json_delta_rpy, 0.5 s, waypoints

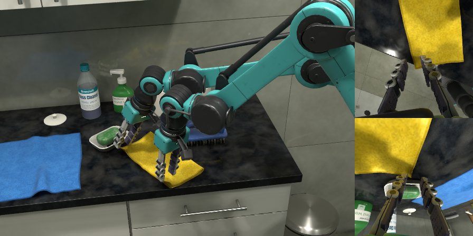R 827 188 54, 43 12 -89, 15 97 20, 30. L 624 229 55, 21 -4 -98, -20 -98 0, 30. Camera -4 966 845, 52 -66 -54, -79 -61 -3

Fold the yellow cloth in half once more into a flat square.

{"right": {"position": {"x": -45.4, "y": -61.8, "z": 68.7}}, "left": {"position": {"x": -8.1, "y": -20.3, "z": 4.2}, "rotation": {"roll": 5.3, "pitch": 3.3, "yaw": -29.5}, "grip": 0.35}}
